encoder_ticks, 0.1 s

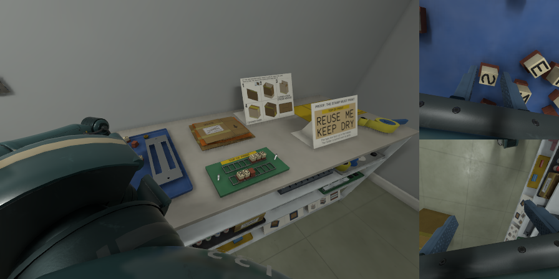R joints -4 110 27 126 -61 96 -137, 306 -329 1148, 0 0 -100, 0 100 0, 110. L joints 99 130 -110 99 -98 78 132, 114 637 895, 0 -1 -100, 32 95 0, 40. Torso joints 429. Base. Head 44 38. Camera 91 60 1370, 57 55 -61, 70 -72 0
2006,3298,2353,3478,1359,3136,485,110,3173,3530,795,3177,937,2935,3554,40,429,0,0,2048,2549,2479

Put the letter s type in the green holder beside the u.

2006,3298,2353,3478,1359,3136,485,110,3181,3532,793,3178,932,2939,3553,40,429,0,0,2048,2547,2479
